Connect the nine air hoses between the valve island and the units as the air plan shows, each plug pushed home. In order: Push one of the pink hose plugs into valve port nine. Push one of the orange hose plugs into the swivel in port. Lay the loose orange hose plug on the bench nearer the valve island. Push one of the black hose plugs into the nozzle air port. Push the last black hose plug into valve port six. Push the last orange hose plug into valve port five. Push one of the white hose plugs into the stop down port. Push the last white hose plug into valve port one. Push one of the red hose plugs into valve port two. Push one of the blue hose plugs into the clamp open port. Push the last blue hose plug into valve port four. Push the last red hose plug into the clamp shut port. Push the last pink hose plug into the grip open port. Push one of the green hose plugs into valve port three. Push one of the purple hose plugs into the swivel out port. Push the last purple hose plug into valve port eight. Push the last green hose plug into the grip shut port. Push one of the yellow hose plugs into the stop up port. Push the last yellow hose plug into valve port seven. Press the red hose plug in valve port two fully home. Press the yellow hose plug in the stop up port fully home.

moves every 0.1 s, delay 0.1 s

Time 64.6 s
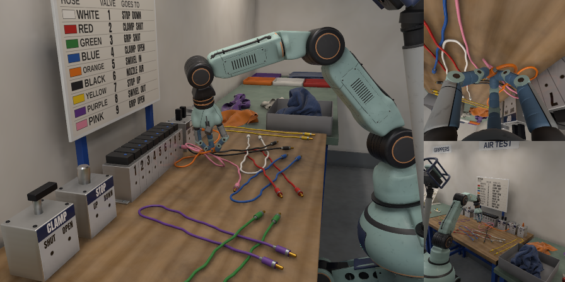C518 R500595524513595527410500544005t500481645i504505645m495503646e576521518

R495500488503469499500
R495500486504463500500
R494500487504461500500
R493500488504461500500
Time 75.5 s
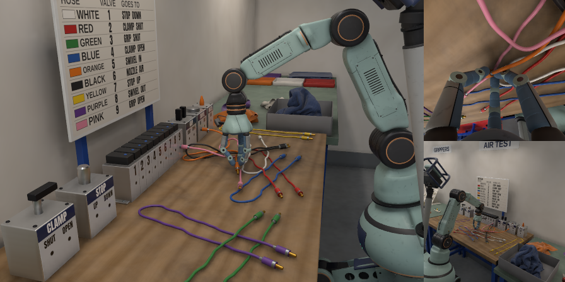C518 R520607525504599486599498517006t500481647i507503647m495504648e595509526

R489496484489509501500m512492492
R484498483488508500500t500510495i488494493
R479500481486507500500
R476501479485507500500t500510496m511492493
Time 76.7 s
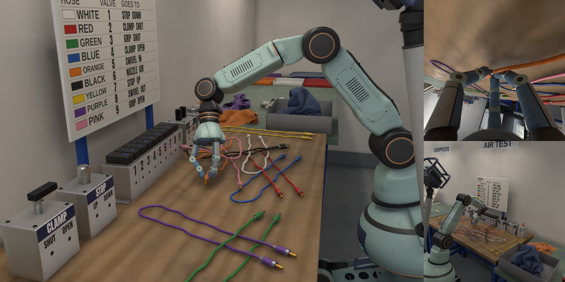C518 R498608501500584446600500499006t500481647i507503647m495504647e578521527

Rt500511495i487494492m512492492
R500500500499501500500t500512495i486493492m514491491
R499500498499500500500m513492491
R495500489499499500500
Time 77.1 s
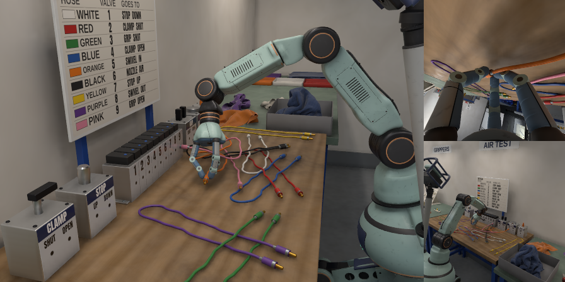C518 R498608500499584446600500499006t500481647i507503647m495504647e578521527

R489501480498498500500
R486502475497498500500
R487502476497498500500
R492501485
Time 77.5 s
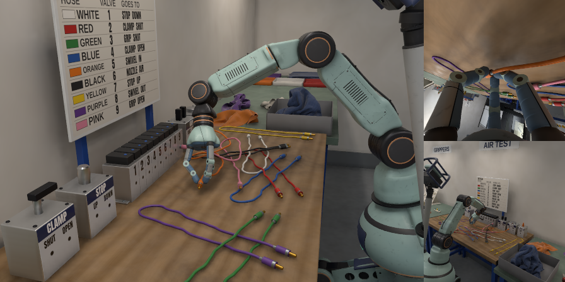C518 R493608491501582443600500502006t500481647i507503647m495504647e573525524

hold
R500500500500500501500
hold
hold
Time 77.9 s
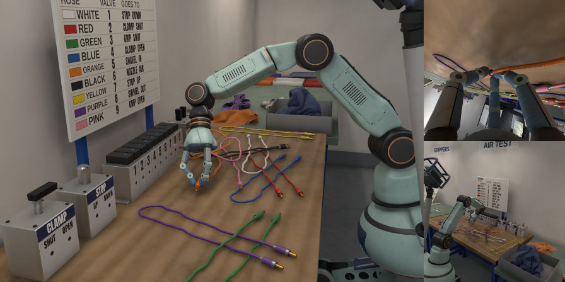C518 R492608489501582443600500502006t500481647i507503647m495504647e572525524

R501503502
R501506504
R501508504
R501507504
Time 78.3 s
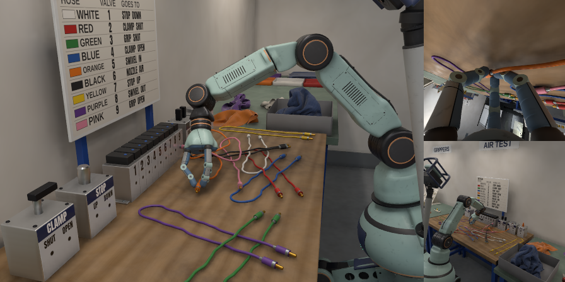C518 R493610491501582443600500502006t500481647i507503647m495504647e572525524

R501504503
hold
R500500500
hold
Rt500494499i504502500m498501500
Rt500487498i507504500m496502500
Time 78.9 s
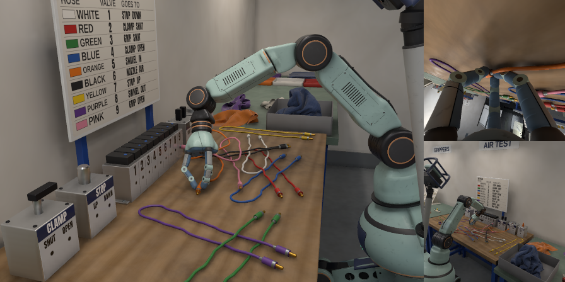C518 R493612491501582443600500502006t500481647i507503647m495504647e572525525

Rt500490496i508505500
Rt500485498i503502500m498501500
Rt500492501i500500501m501500500
Rt500496503i497499502m501499500
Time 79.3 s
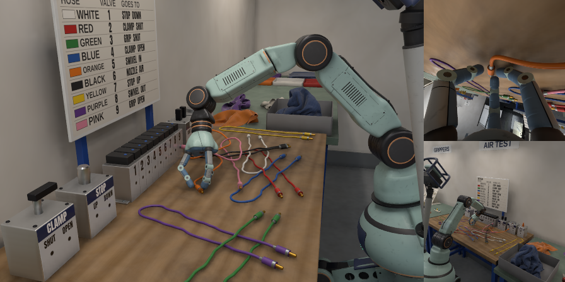C518 R493611491501582443600500502022t500466644i512506646m491505647e572525525

Ri496499501
Ri496499501
Rt500501500i498499500
Ri501500499
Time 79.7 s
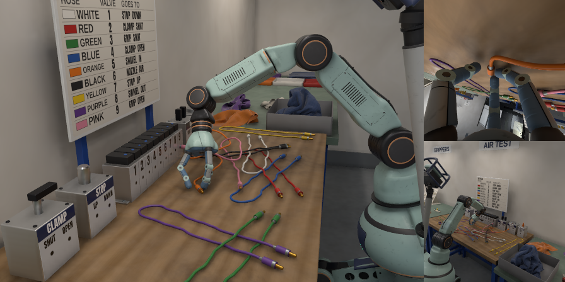C518 R493611491501582443600500502020t500464647i508505648m492505647e572525525

Rm501500500
hold
hold
Ri501500500
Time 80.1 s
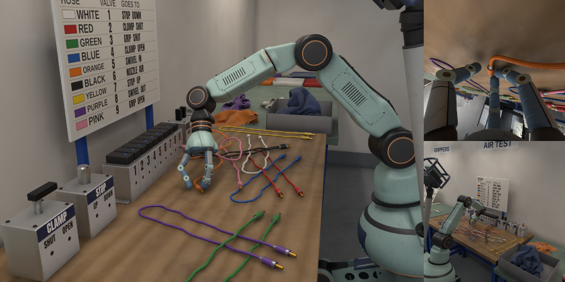C518 R493611491501582443600500502020t500465647i509505647m493505647e572525525

R500499500
R503493501m500499499
R508485505500499500500
R518477517501493500500t500501500i500501500m499500500
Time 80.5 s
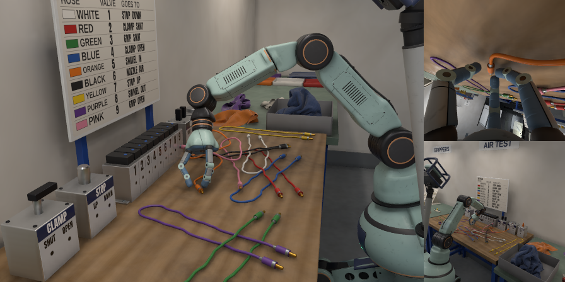C518 R494609492501582443600500502020t500465647i510505647m493504647e573525525

R528473529501487499500
R533476538501481499500m499501500
R535482545502475499500
R535487548502472499500
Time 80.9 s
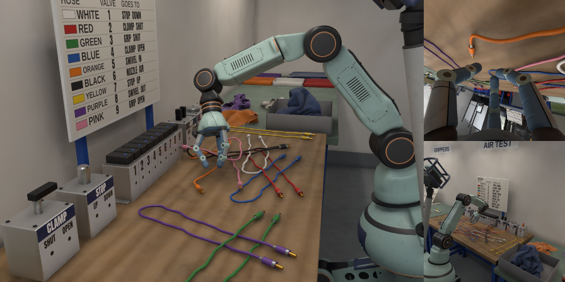C518 R508598508516583447596500529020t500466647i510506647m492505647e580519529

R536491549502470500500m499500500
R536493550503469500500
R535495549503468500500
R535497549503468500500
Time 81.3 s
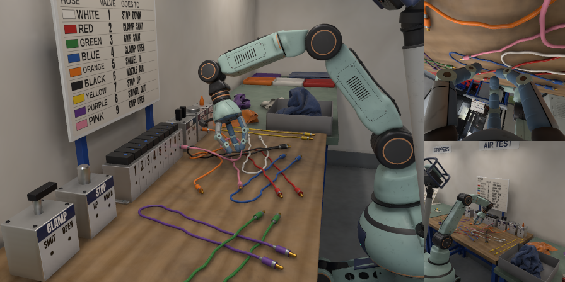C518 R524595530535585461574500567021t500466647i510506647m491505647e582518532

R535499550503468500500
R535500550502468501500
R535501550502468501500
R536503550502467501500
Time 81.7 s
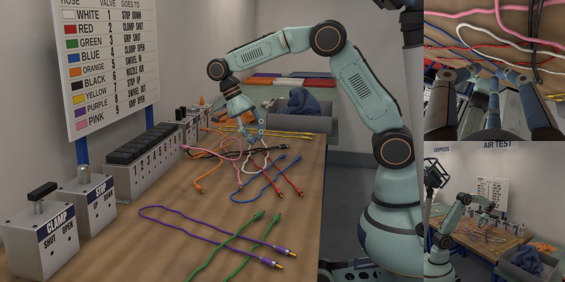C518 R540595552547587483536499593021t500466647i510506647m491505647e588515534

R535505549502468501500
R535507549502469502500
R535508549502470502500
R532511544502475501500
